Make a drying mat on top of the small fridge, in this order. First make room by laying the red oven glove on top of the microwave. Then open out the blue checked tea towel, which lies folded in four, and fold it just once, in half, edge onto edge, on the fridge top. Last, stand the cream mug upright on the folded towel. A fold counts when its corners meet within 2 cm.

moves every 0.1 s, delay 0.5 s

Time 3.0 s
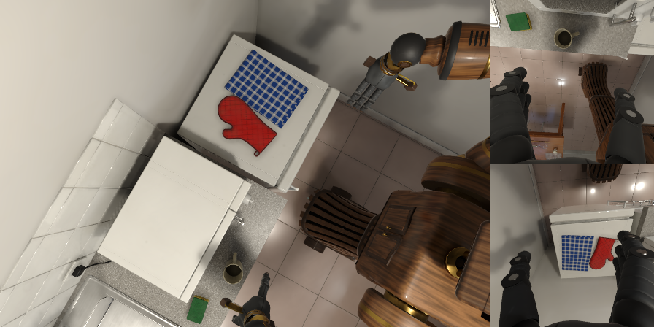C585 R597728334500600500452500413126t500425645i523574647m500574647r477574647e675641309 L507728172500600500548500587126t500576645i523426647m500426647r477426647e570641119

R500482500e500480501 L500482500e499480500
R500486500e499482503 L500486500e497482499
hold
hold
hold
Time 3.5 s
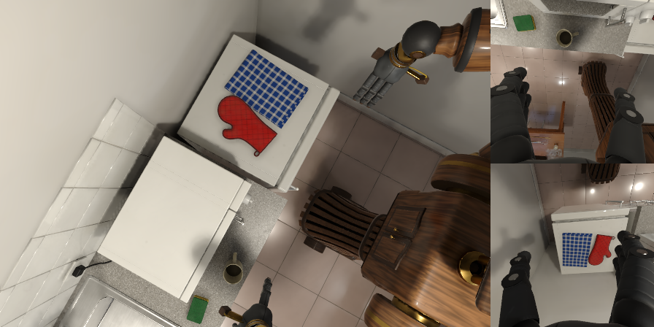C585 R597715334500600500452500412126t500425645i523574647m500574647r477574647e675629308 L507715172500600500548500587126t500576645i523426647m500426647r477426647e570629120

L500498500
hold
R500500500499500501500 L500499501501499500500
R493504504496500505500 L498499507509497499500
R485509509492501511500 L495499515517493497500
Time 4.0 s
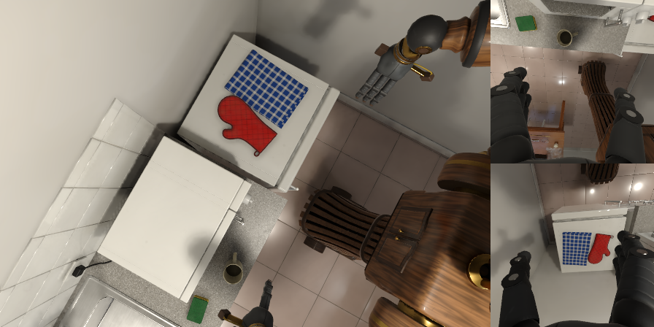C585 R597712334500600500452500413126t500425645i523574647m500574647r477574647e674625309 L507712172500600500548500587126t500576645i523426647m500426647r477426647e569625119

R478513513489502516500 L490497522525489494500
R475515517487502519500 L487494526530487493500
R476516519487502521500 L484490524532486492500
R478515519488503522500 L483486521532485491500
R480514519489504522500 L482484517531485490500
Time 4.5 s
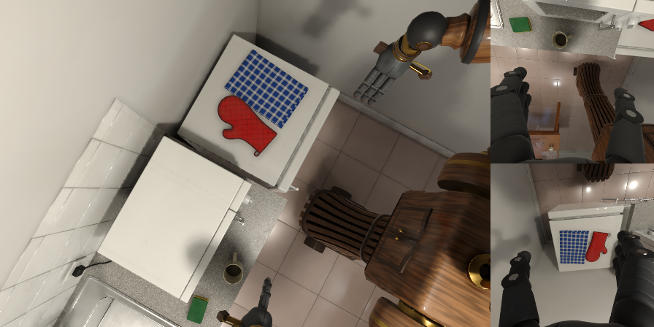C585 R594714335491599494451490413126t500425645i523574647m500574647r477574647e676629315 L506712175502599513543487589126t500576645i523426647m500426647r477426647e567629114

R482515519490504521500 L480482513530485488500
R484516519491505521500 L478481509530484487500
R485516519492506520500 L475482505529484486500
R486516517493507520500 L474483501528485485500
R488517516494507519500 L473484497528485483500
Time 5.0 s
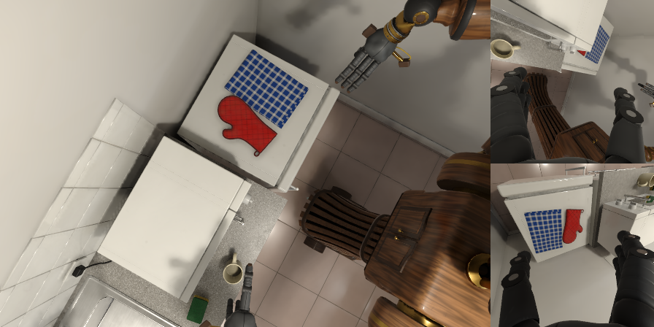C585 R581722344457587474458455421126t500425645i523574647m500574647r477574647e684648331 L499706188506577563517437576126t500576645i523426647m500426647r477426647e561646098

R489517513495507518500 L474485495526486483500
R489517510496507516500e507541501 L475487493524487483500
R489516508496507515500e502514500 L477490493522489483500
R492515506496508513500e502518500 L477492493521490483500e498527499
R494515505497508513500e506545496 L477494492520491482500e499507500
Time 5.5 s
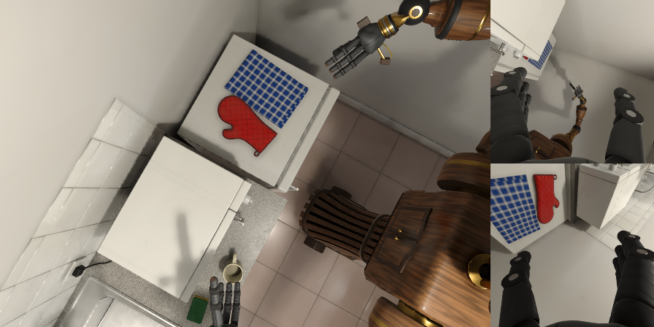C585 R572730354425558469473430434126t500425645i523574647m500574647r477574647e694680341 L485696192497531595477407530126t500576645i523426647m500426647r477426647e556672086

R493515505496509514500 L478495491521491479500e499508500
R492516505495510514500 L479496490523491476500
R490516504496511514500 L478499490523493474500e500542503
R489515502496511513500 L476503489523494473500
R488515501495512512500 L476508490523495472500
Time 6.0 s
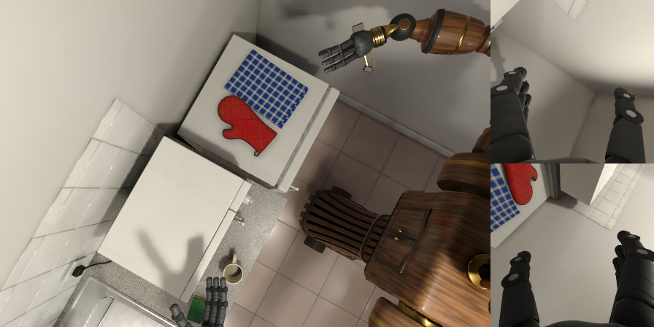C585 R566739359408531477487419443126t500425645i523574647m500574647r477574647e698700342 L471689188479493597444419482126t500576645i523426647m500426647r477426647e553696082

R487516501495513511500 L478510493522497472500
R488516501496513510500 L481512497521498472500
R489517501496513509500 L484514500521498471500
R488518500496514508500 L486516503521498470500
R487517498496513506500 L488516505518499473500
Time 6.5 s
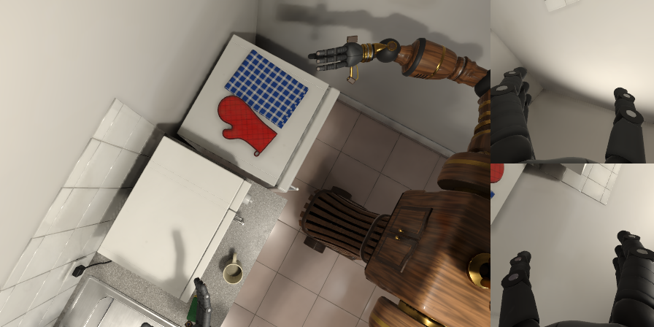C585 R561747362400505495499413451126t500425645i523574647m500574647r477574647e699734334 L458688183455469584421469447126t500576645i523426647m500426647r477426647e553711083

R490512498497509503500 L492513503512499481500
R495507499498505501500 L495507501506499490500
R498505499499503501500 L498503501504499494500
R498505499499503501500 L500502501504499494500
R498505499499503500500e494507491 L500503501504499493500e500501502
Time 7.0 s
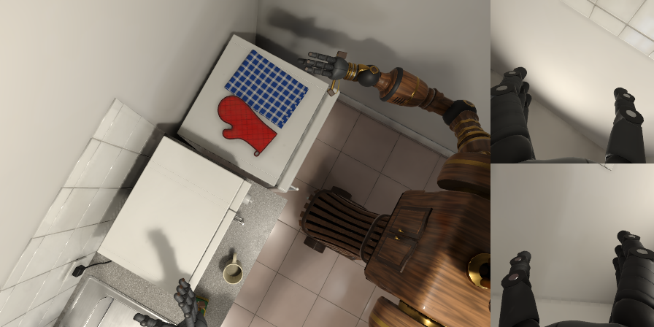C585 R554757363403487520503409458126t500425645i523574647m500574647r477574647e690762318 L448696182434470569425537445126t500576645i523426647m500426647r477426647e552730089

R497504499499503500500 L498504500504498493500
R496504499499503500500 L498504499504498494500
R497506499498503501500 L498505500505499494500
R496505499498504501500 L498505501505499492500
R493512497498507499500 L498510503509499486500
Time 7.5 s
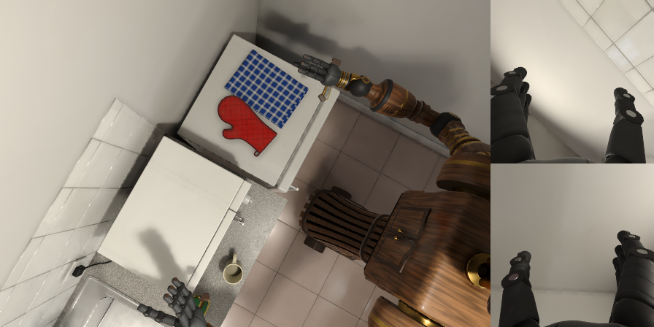C585 R551761363406486530502408461126t500425645i523574647m500574647r477574647e684772309 L445701183428475565435558450126t500576645i523426647m500426647r477426647e552736093

R489518495497510498500 L498514504513498480500
R484522494497512496500 L498518505515498476500
R481528492497514491500 L501521507517500473500
R479534492498515486500 L506522511519502471500
R479537493500515480500 L511522514519504471500
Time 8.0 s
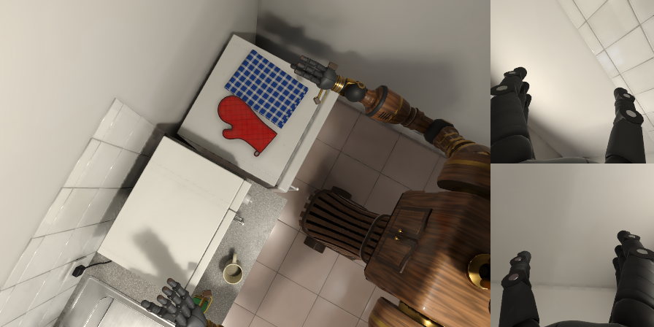C585 R549764362408486537499407464126t500425645i523574647m500574647r477574647e680775304 L444704183423480561446571455126t500576645i523426647m500426647r477426647e552738094

R480537493501512474500 L516521517517505471500
R480537488500507471500 L520521520516506470500
R479536483499503469500 L525520523516508469500
R479534477498498469500 L530518525516509468500
R480530473497494470500 L534515525515510468500
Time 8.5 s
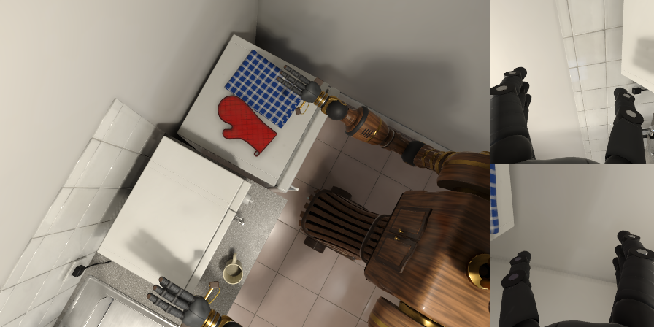C585 R539780359420502560475408470126t500425645i523574647m500574647r477574647e663786286 L445715188419502558490598483126t500576645i523426647m500426647r477426647e551744099

R482526470497490471500 L539512526513511469500
R484522469497487472500 L544508525512513469500
R487519469496484473500 L548504524511514469500
R489516470496482474500 L551500522510515469500
R492513472496480476500 L554496519508517470500
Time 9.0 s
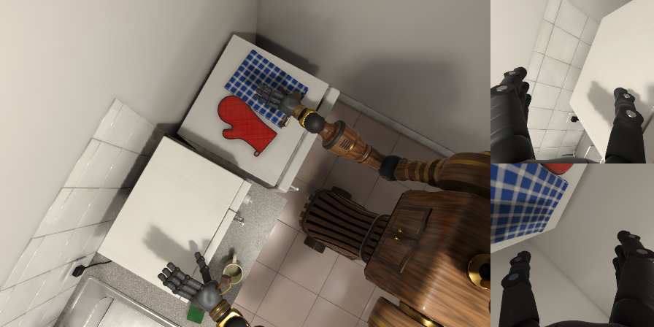C585 R526803349439548564425440473126t500425645i523574647m500574647r477574647e637785270 L461728202440528575554583512126t500576645i523426647m500426647r477426647e550746101

R494509473496479477500 L556492515507518471500
R497506476497478478500 L557488511506518472500
R500504480497479481500 L552485507505517475500
R502502486496483486500 L540486502504514481500
R502500491497489491500 L526490500503510488500
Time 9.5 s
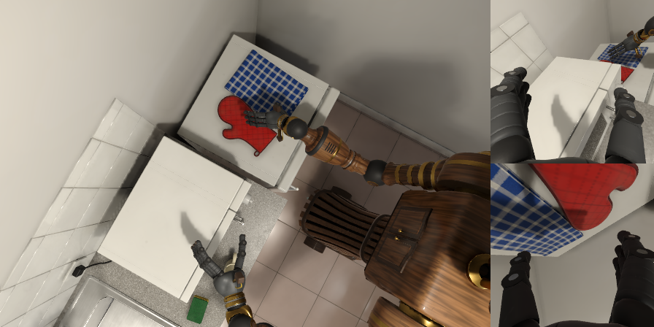C585 R520813333453576545415476453126t500425645i523574647m500574647r477574647e624781267 L486730214477535591591541507126t500576645i523426647m500426647r477426647e550748103

R501500497499495495500 L512496500501505494500
L503499500
hold
R501499500
Ri500501500r500501500
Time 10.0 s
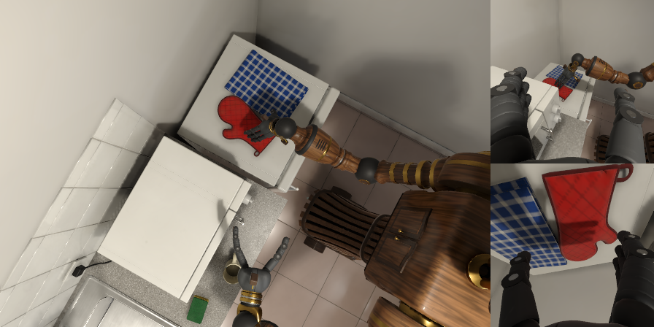C585 R519816321470592525435499424126t500425645i523574647m500574647r477574647e613775269 L514723218521527594598496479126t500576645i523426647m500426647r477426647e549749105

Ri500508497r500508497
Ri500514493r500514493
Ri500524485r500524485
Ri500520487r500520487
Ri500515489r500515489
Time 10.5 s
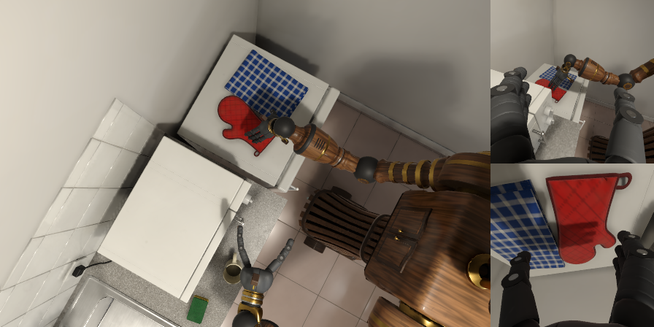C585 R519816321472593524436500423126t500425645i523574647m500574647r477574647e612774270 L515723218523527594597495478126t500576645i523426647m500426647r477426647e549749105

Ri500508494r500508494
hold
hold
R497513494
R495527489
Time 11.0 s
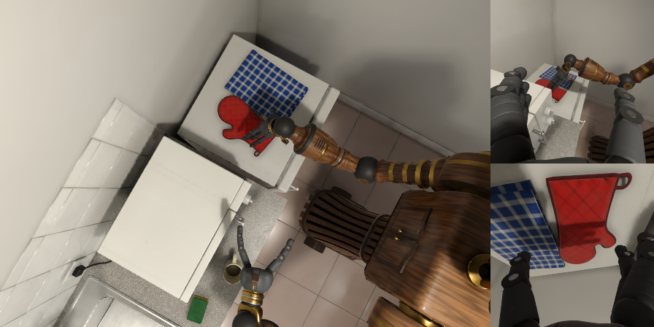C585 R519816321472593524436500423126t500424645i523597634m500574647r477597634e612774270 L515723218523527594597495478126t500576645i523426647m500426647r477426647e549749105

R494532487
R494529488
R497517492
hold
hold
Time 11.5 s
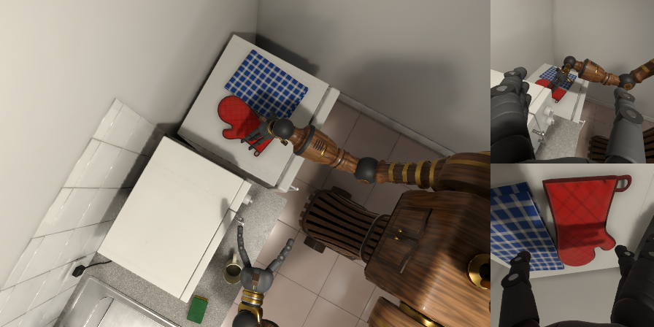C585 R519820319472593524436500423126t500424645i523603629m500574647r477603629e612774269 L515723218523527594597495478126t500576645i523426647m500426647r477426647e549749105

hold
hold
hold
R500510499
R500520498
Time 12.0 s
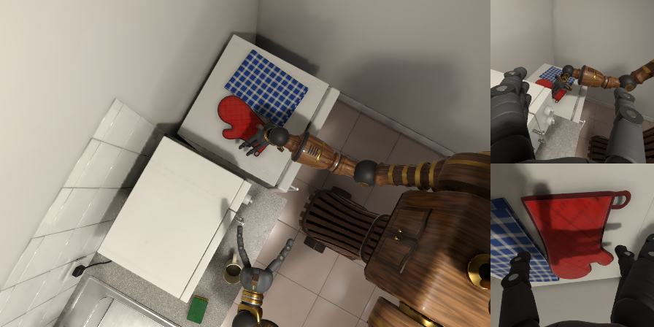C585 R517830315472593524436500423126t500424645i523603629m500574647r477602629e612774267 L515723218523527594597495478126t500576645i523426647m500426647r477426647e549749105

R500523498
R499521499
R500513499
hold
hold
hold
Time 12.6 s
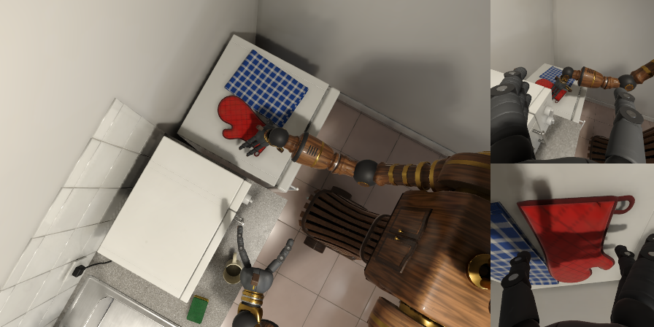C585 R517835315472593524436500423126t500424645i523603629m500574647r477602629e612774267 L515723218523527594597495478126t500576645i523426647m500426647r477426647e549749105

hold
R500500500
R500502500
R500503500
R500504500
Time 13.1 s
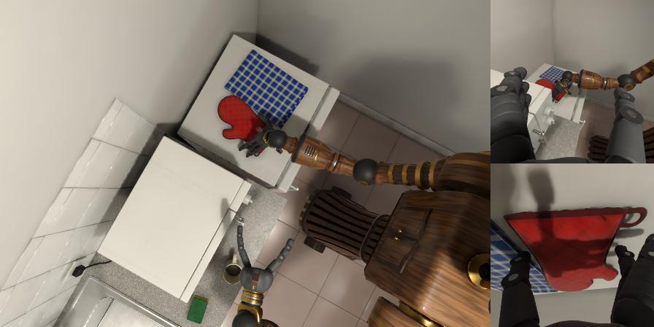C585 R516841314472593524436500423126t500424645i523602629m500574647r477602629e612774268 L515723218523527594597495478126t500576645i523426647m500426647r477426647e549749105

R500504500
R500504500
R500504500
R501504500
R501505500
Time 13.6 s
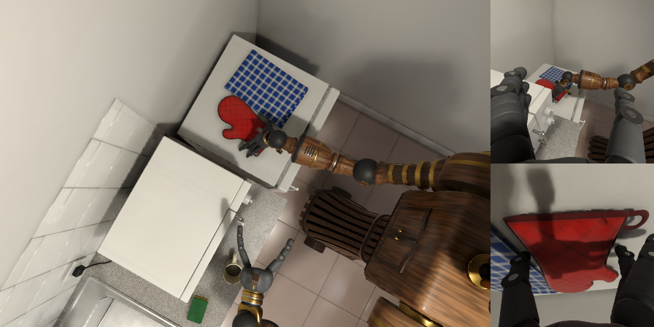C585 R516842314472593524436500423126t500424645i523602629m500574647r477602629e611774268 L515723218523527594597495478126t500576645i523426647m500426647r477426647e549749105

R500500500500500500500
hold
hold
hold
hold
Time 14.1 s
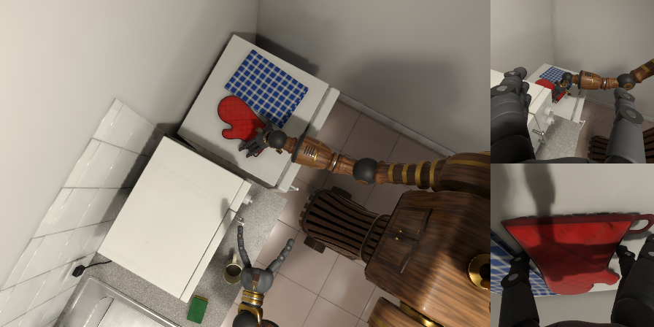C585 R516843314471593524436500423126t500424645i523602629m500575646r477602629e611774269 L515723218523527594597495478126t500576645i523426647m500426647r477426647e549749105

hold
R500499500
R500497500
hold
hold
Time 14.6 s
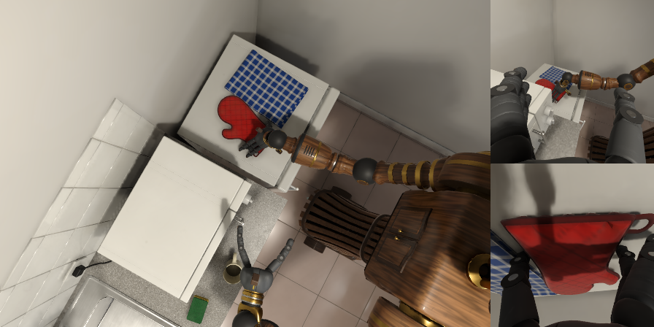C585 R516843314471593524436500423126t500424645i523602629m500575646r477602629e611774268 L515723218523527594597495478126t500576645i523426647m500426647r477426647e549749105

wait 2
Rt500504500m500496500
Rt500505500m500495500
Rt500505500m500495500
Rt500504500m500495500
Rt500504500m500495500
